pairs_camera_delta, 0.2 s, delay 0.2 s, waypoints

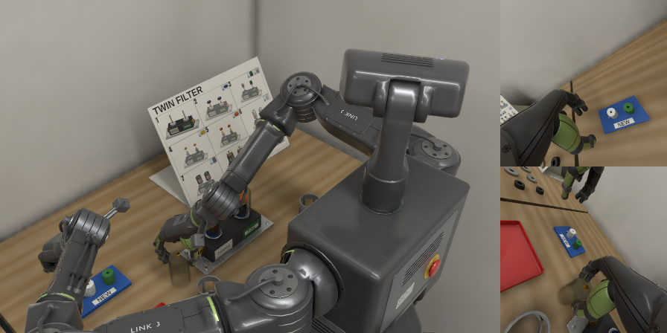R -168 216 1273, -1 78 62, -97 -16 19, 48, tips 15 14 124, 24 77 126, 6 77 125, -10 43 56, -22 41 51. L -371 222 1151, 0 78 62, 84 35 -43, 47, tips 15 -16 124, 24 -78 125, 6 -77 125, -10 -40 66, -22 -39 60. Base. Camera 1862, 1 -78 -62

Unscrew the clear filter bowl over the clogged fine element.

R: position x=+0 y=+0 z=+0 rotation rx=+0.0 ry=-0.2 rz=+0.3 grip=+13 thumb thumb_x=+0 thumb_y=-6 thumb_z=+0 index index_x=-1 index_y=+8 index_z=+0 middle middle_x=+0 middle_y=+7 middle_z=+0 ring ring_x=+0 ring_y=-1 ring_z=+4 little little_x=+1 little_y=-2 little_z=+5 | L: position x=+0 y=+0 z=+0 grip=+1 thumb thumb_x=+0 thumb_y=+0 thumb_z=+0 index index_x=+0 index_y=+0 index_z=+0 middle middle_x=+0 middle_y=+0 middle_z=+0 ring ring_x=+0 ring_y=+0 ring_z=+1 little little_x=+1 little_y=+0 little_z=+0 | base forward=+0 left=+0 turn_left=+0.0
